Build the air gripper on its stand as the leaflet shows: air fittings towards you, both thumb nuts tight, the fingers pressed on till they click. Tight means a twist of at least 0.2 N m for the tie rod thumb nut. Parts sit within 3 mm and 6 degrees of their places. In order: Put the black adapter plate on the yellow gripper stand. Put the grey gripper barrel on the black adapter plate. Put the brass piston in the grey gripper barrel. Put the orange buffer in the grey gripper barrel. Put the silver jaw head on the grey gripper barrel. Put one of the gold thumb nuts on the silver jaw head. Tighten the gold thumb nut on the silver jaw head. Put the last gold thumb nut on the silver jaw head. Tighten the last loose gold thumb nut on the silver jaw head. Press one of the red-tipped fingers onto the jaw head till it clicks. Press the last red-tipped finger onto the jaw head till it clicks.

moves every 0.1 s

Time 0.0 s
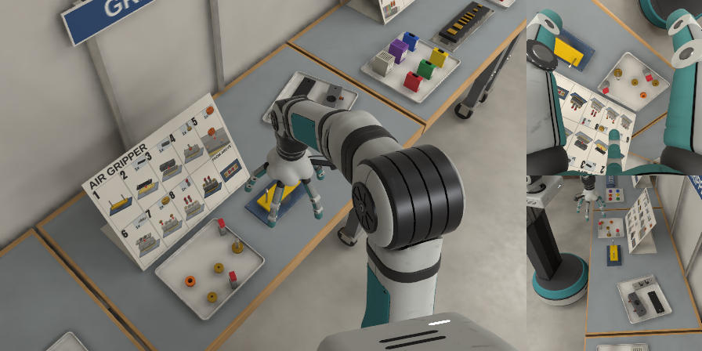C554 R514734404500600500413500450158t500410647i585472647m553573647r447573647l415472647e540615323

R501499499
Ri502499499l498499499
Ri510497495l490497495
Ri519494489l481494489
Ri518494489l482494489
Ri516495489l484495489
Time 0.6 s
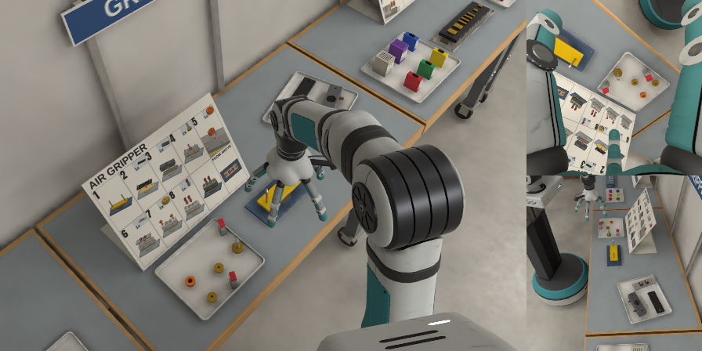C554 R514734404500600500413500450158t500410647i597468641m553573647r447573647l403468641e540615323

Ri512496490l488496490
hold
Ri505499496l495499496
Ri502500499l498500499
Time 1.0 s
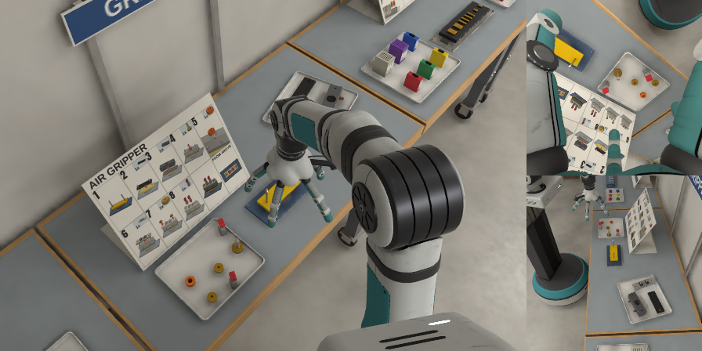C554 R514734404500600500413500450158t500410647i612464629m553573647r447573647l388464629e540615323

B501498501
B504492504
B509483508
B514475512
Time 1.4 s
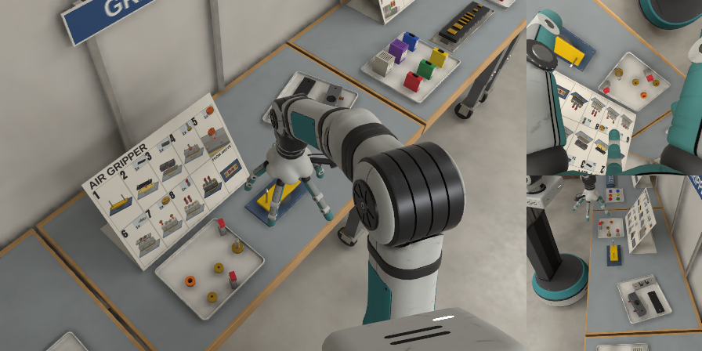C554 R514733406500600500414500449158t500410647i613464629m553573647r447573647l387464629e541615326

Ri500499500l500499500 B518468515
B522461519
B525454522
B528449525
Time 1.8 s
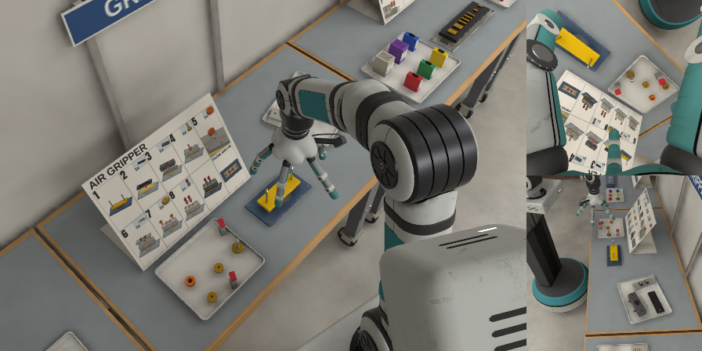C554 R517734420500600500417500445158t500410647i613463629m553573647r447573647l387463629e548615342

B531445527
B533442528
B535440529
B535439530
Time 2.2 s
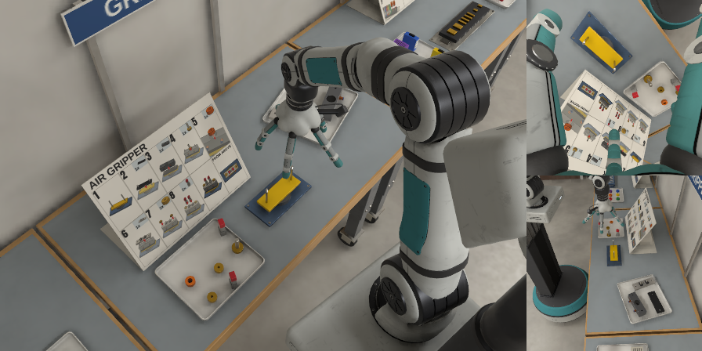C554 R520734441500600500421500438158t500410647i613463629m553573647r447573647l387463629e557615365

B535439530
B534440529
B532442528
B530446526
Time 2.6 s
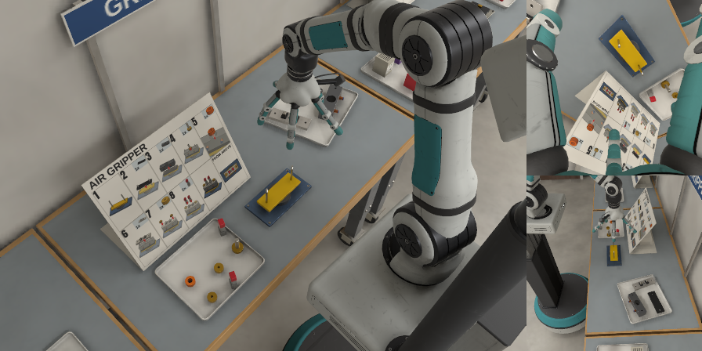C554 R521734461500600500427500432158t500410647i613463629m553573647r447573647l387463629e564615391

B528451524
B525456521
B521463518
B516470515
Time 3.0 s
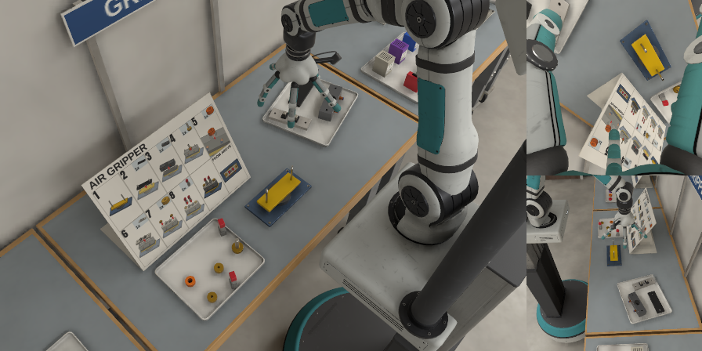C554 R520734480500600499432500427158t500410647i613463629m553573647r447573647l387463629e568614410

B512477511
B508485507
hold
hold
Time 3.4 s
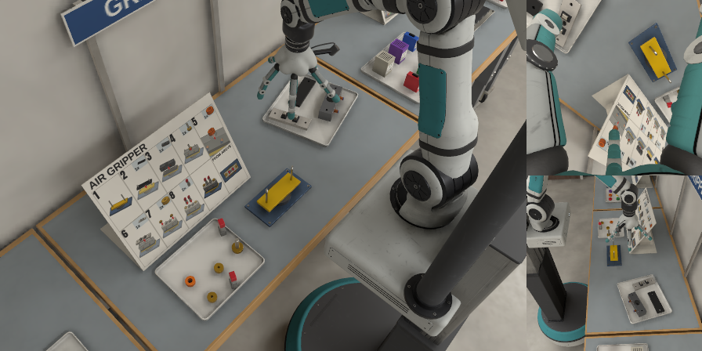C554 R520734486500600499433500425158t500410647i613463629m553573647r447573647l387463629e570614417

hold
hold
hold
hold
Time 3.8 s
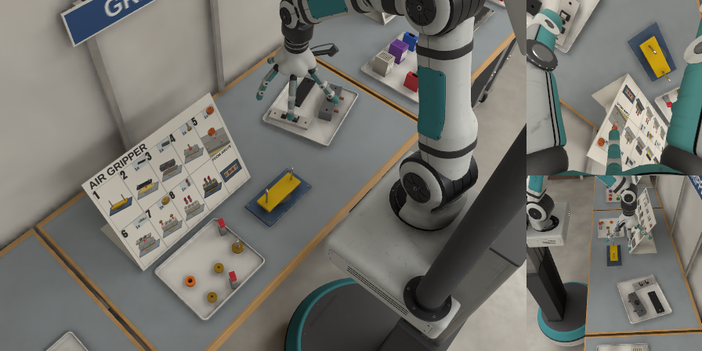C554 R520734485500600500433500425158t500410647i613463629m553573647r447573647l387463629e569615417

hold
hold
R503504507500504500500t500501500m499499500r501499500
R505511517500509500500t500505500m497496500r503496500
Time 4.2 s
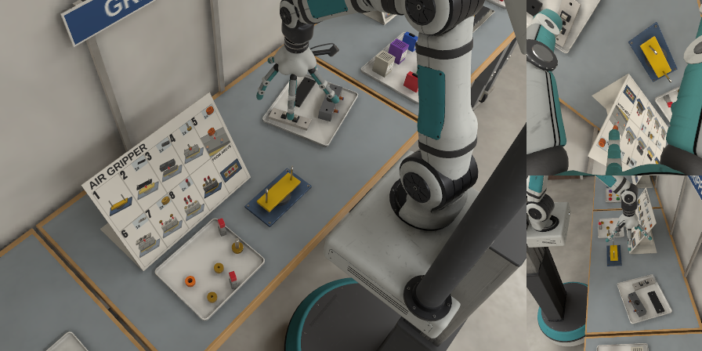C554 R520734485500600500433500426158t500410647i613463629m553573647r447573647l387463629e569615418

R508521532500516500500t500508500m495494500r505494500
R510529544500521500500t500510500m494492500r506492500
R511535551500525500500t500510500m494492500r506492500
R512538552501527501500t500508500m494491500r506491500
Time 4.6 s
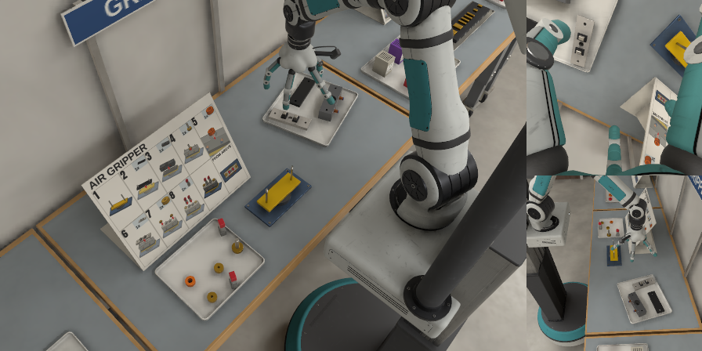C554 R523746503501600499414500449141t500421647i613463629m546564647r454564647l387463629e564623433

R512539552501527501500t500506500m494491500r506491500
R512539551501527500500t500505500m494491500r506491500
R512540552501527500500t500506500m494491500r506491500
R512540552502527500500t500507500m493491500r507491500
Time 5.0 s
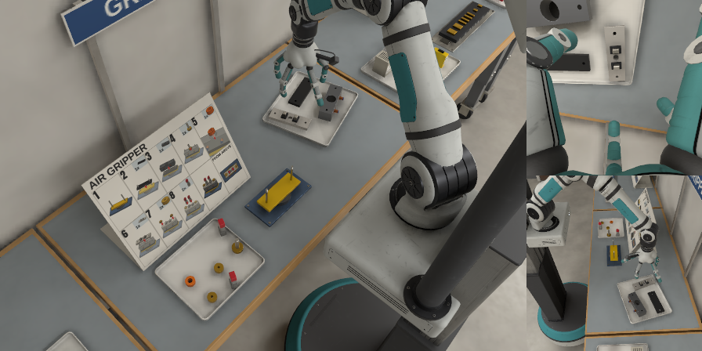C554 R528764526500600498401500487120t500429647i613463629m539553647r461553647l387463629e561639452

R511541551502527500500t500508500m493491500r507491500
R511541550501527500500t500508500m493491500r507491500
R511541547501526500500t500508500m493491500r507491500
R509538543502524500500t500508500m493491500r507491500
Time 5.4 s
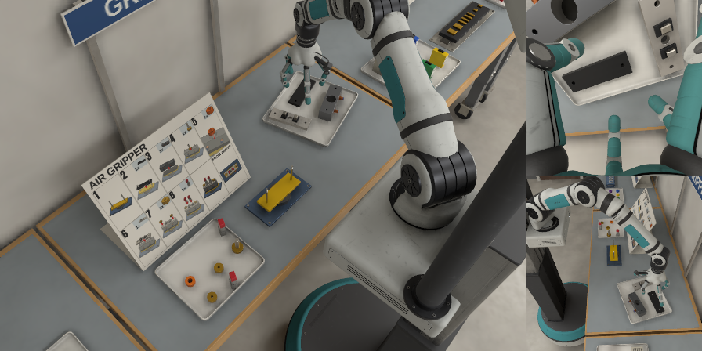C554 R533782547500600499404501527096t500439647i613463629m531543647r469543647l387463629e560661468

R507528532502519500500t500508500m493491500r507491500
R504517520501512500500t500509500m497495500r503495500
R502507510501506500500t500510500m497496500r503496500
Rt500511500
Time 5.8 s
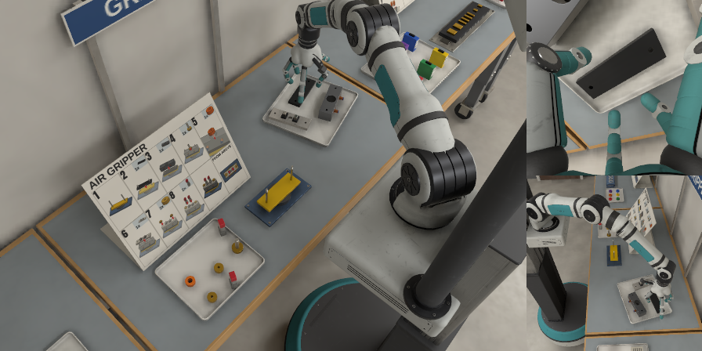C554 R535791557500600499411501545076t500449647i613463629m526536647r474536647l387463629e561676474

Rt500503499m498497499r502497499
Rt500510497i498501502m494492497r506492497l502501502
Rt500503500i500501500m500500499r500500499l500501500
Rt500505499m499498499r502498499
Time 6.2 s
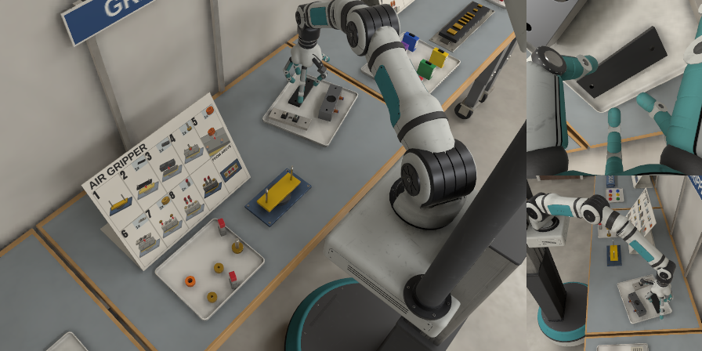C554 R535791558500600500411501546061t500459645i611464630m522530645r478530645l389464630e561676474

R500498498t500499501i501500499m503504501r497504501l499500499
hold
hold
hold
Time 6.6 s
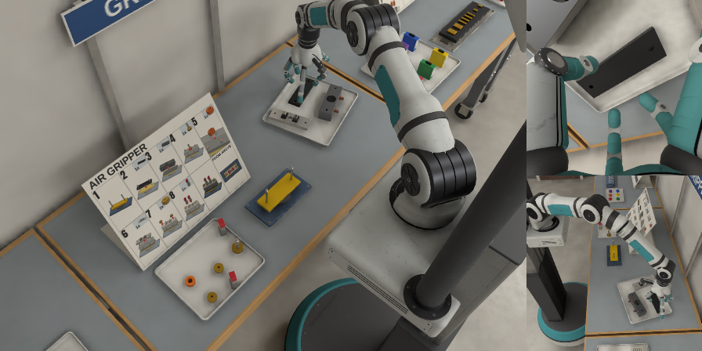C554 R534791557500600500411501546067t500458646i613464629m524534646r476534646l387464629e561675474

R500506499
R500515499
R500522499
R501522500501501501500
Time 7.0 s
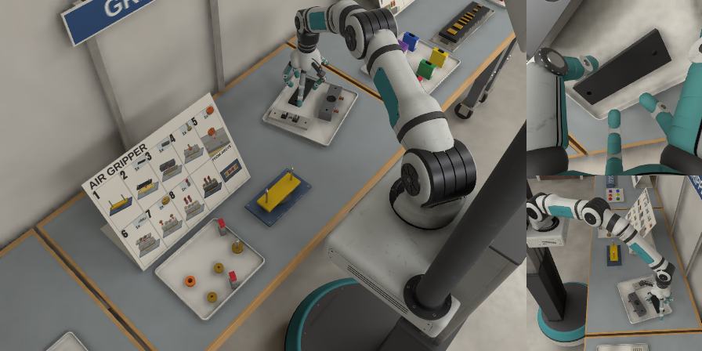C554 R534796557501600499411501546068t500458646i613464629m524534646r476534646l387464629e561680475

R501517499
R501509499
R500503499
hold
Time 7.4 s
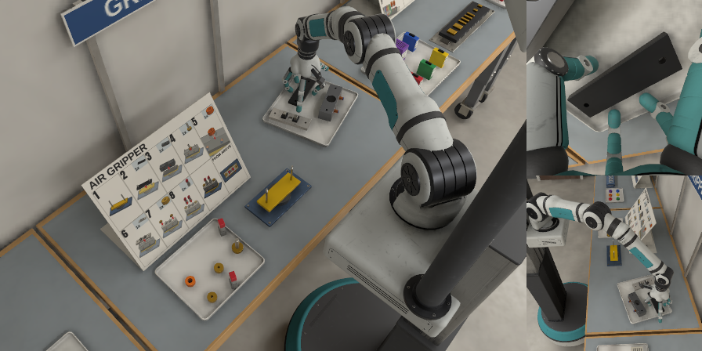C554 R534802558500600500411500546068t500458646i613464629m524534646r476534646l387464629e561683476

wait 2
Rt500503500m499498500r501498500
Rt500504500m498497500r502497500
hold
Rt500504500m498497500r502497500
